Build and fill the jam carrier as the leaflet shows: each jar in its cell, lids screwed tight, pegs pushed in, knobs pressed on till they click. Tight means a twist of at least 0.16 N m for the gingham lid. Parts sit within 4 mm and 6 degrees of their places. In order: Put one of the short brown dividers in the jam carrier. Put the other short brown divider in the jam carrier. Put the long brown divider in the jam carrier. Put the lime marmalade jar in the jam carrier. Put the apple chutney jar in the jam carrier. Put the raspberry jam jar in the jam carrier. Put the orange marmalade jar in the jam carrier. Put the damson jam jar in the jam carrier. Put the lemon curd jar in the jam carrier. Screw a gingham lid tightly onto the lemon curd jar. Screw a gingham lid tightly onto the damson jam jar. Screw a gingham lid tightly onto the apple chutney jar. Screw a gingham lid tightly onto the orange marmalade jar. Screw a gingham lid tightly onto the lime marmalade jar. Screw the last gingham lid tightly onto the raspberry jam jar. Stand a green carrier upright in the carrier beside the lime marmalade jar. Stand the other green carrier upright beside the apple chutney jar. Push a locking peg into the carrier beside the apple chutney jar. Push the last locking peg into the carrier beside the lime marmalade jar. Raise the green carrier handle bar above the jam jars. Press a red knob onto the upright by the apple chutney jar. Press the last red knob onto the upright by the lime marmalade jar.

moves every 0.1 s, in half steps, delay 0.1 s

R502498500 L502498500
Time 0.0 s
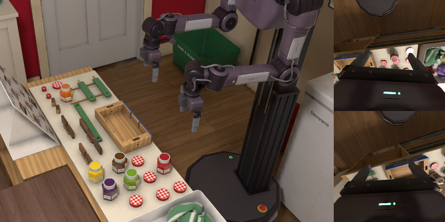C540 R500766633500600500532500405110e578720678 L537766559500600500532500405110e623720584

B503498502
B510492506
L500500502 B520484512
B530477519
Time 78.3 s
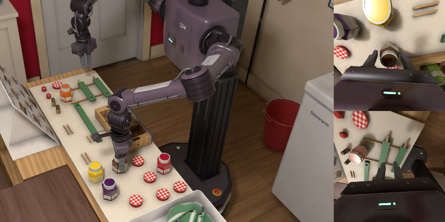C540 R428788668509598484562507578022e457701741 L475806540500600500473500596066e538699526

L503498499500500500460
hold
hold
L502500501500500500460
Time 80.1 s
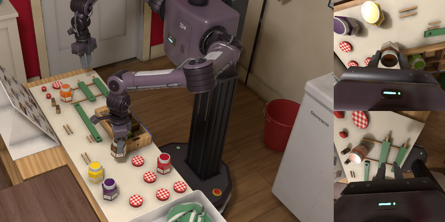C540 R428788668509598484562507578022e457701742 L473789548500600500476500597050e538691527

L474450608500512500500e444474541
L473462613500512500500e439482547
L473474617500512500500e433490553
L472486619500512500500e430496560
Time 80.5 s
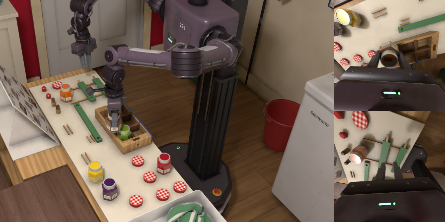C540 R428788668509598484562507578022e457702741 L466779573500600499484501599050e528685535

L473500617502512501500e430502568
L473512613502512501500
L477530596500510500500
L483544574500506500500
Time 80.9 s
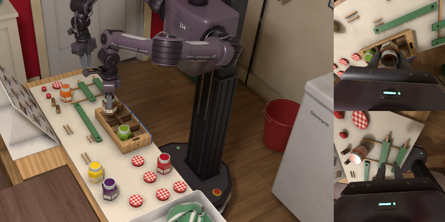C540 R428788668509598484562507578022e457702741 L460781598500600499494501600050e513685550

L491546541502504501500
L499540513
L504526500
L504512498
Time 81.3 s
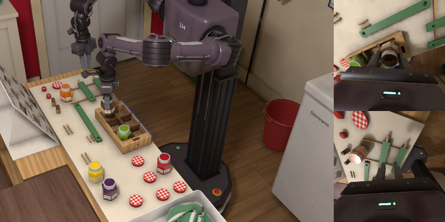C540 R428788668509598484562507578022e457701741 L457791606500600500496500600050e505692558

L503502499
hold
hold
hold
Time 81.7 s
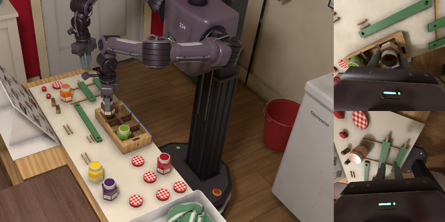C540 R428788668509598484562507578022e457702741 L458792607500600500496500600050e505693558

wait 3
L504498498
hold
hold
L503496499
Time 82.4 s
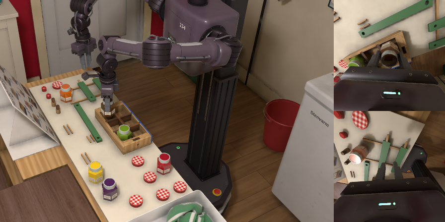C540 R428788668509598484562507578022e457702741 L458792606500600500496500600050e505693557

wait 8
L502500501
L502504501
L502510501
L502514501
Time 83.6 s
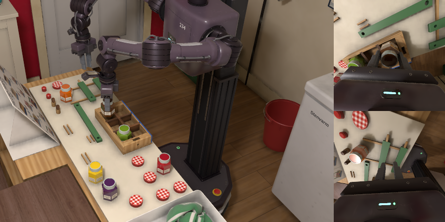C540 R428788668509598484562507578022e457702741 L457793606500600500496500600050e505693558

L504520500
L504524500
L503526499
L503524499
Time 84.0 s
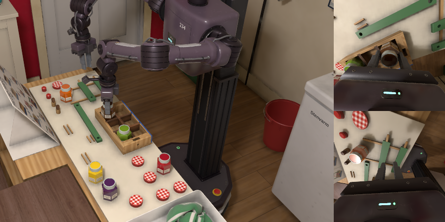C540 R428788668509598484562507578022e457702741 L458798607500600500496500600050e504696558

L503520499
L503514499
L503508499
L503504499
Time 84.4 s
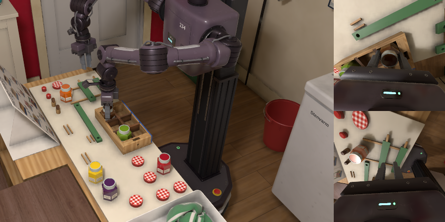C540 R428788668509598484562507578022e457702741 L457803606500600500496500600050e503699559

hold
hold
L503500499500500500514
L503500499500500500511
hold
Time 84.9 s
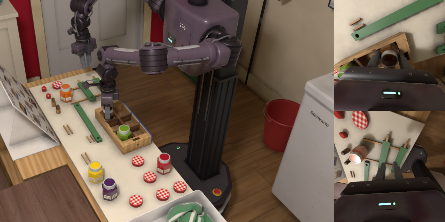C540 R428788668509598484562507578022e457701741 L457803606500600500496500600050e503700559

hold
hold
hold
hold
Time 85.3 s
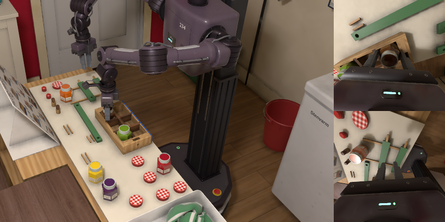C540 R428788668509598484562507578022e457701741 L457804606500600500496500600061e503700559

hold
L503478499
L503458499499500502505
L505452496
L510456492500498500500
